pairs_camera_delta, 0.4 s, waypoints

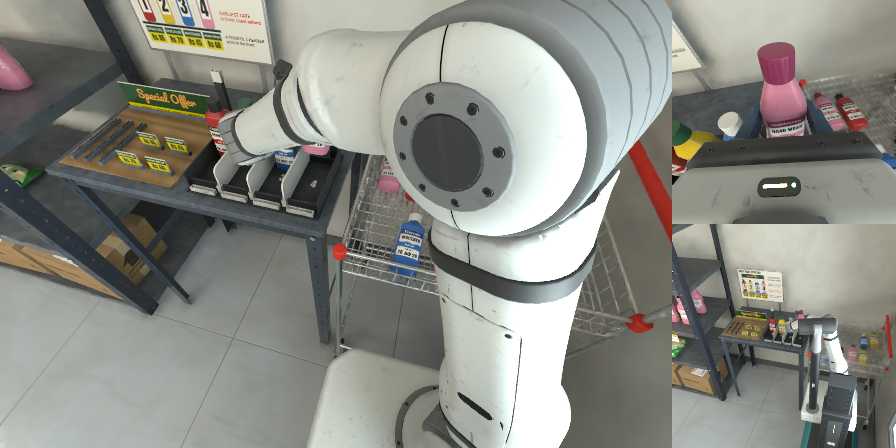R -45 -228 623, 37 -45 81, 92 32 -24, 59. Base. Camera 1413, 0 -61 -79

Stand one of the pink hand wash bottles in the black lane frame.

position x=+1 y=+26 z=+47 rotation rx=+0.2 ry=-0.5 rz=-1.2 grip=-11
